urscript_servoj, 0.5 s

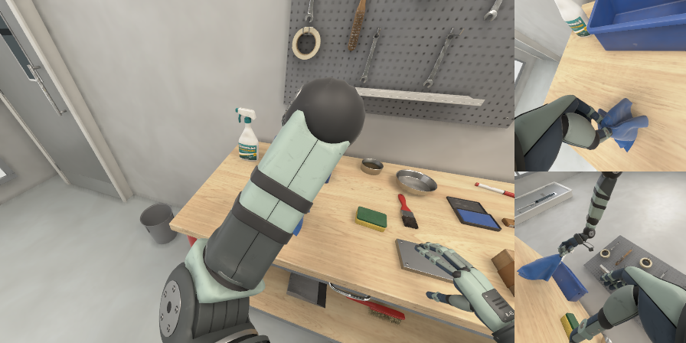R joints 99 28 61 97 -23 -11 -86, 503 109 164, 14 75 -64, 11 63 76, 81, tips 13 -10 103, 18 89 104, 3 90 105, -11 90 102. L joints 143 3 -54 98 -29 -47 88, 421 472 151, 18 -43 -89, 33 -82 46, 0, tips 12 -33 103, 14 -46 104, 5 -37 52, -8 -36 47. Torso joints 737. Camera 93 79 584, 35 72 -60, 90 -43 0
servoj([1.7338, 0.4850, 1.0665, 1.6989, -0.4054, -0.1976, -1.4983]) # right
rq_move(0) # right
set_thumb([0.013, -0.010, 0.103]) # right
set_index([0.018, 0.089, 0.104]) # right
set_middle([0.003, 0.090, 0.105]) # right
set_ring([-0.011, 0.090, 0.102]) # right
servoj([2.4920, 0.0573, -0.9338, 1.7111, -0.5012, -0.8167, 1.5317]) # left
rq_move(255) # left
set_thumb([0.012, -0.033, 0.103]) # left
set_index([0.014, -0.046, 0.104]) # left
set_middle([0.005, -0.037, 0.052]) # left
set_ring([-0.008, -0.036, 0.047]) # left
set_torso([0.737])

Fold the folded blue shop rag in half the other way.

set_thumb([0.014, -0.042, 0.100]) # left
set_index([0.015, -0.036, 0.100]) # left
set_middle([0.005, -0.038, 0.052]) # left
set_ring([-0.008, -0.035, 0.047]) # left
